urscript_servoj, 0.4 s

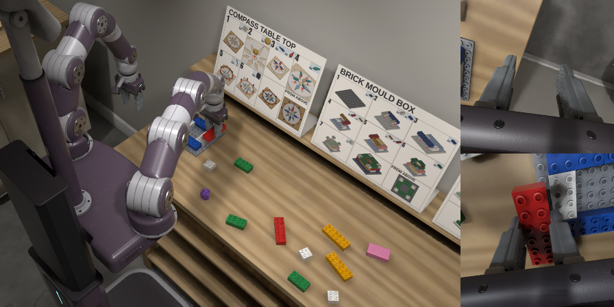R joints -27 64 11 54 0 51 25, 540 52 75, -1 -1 -100, -4 100 -1, 30. L joints 22 20 35 98 0 27 -11, 394 322 131, 0 -1 -100, -19 98 0, 48. Torso joints 805. Base. Camera -405 -883 1448, 49 44 -75, 69 -73 2
servoj([-0.4667, 1.1213, 0.1903, 0.9471, -0.0062, 0.8905, 0.4285]) # right
rq_move(172) # right
servoj([0.3812, 0.3481, 0.6081, 1.7119, 0.0080, 0.4762, -0.1939]) # left
rq_move(123) # left
set_torso([0.805])
set_base([0.000, 0.000, 0.0000])

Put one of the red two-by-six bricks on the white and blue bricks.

servoj([-0.5260, 1.2356, 0.1428, 0.8310, 0.0008, 0.9344, 0.4811]) # right
rq_move(255) # right
servoj([0.3801, 0.3478, 0.6080, 1.7122, 0.0088, 0.4766, -0.1934]) # left
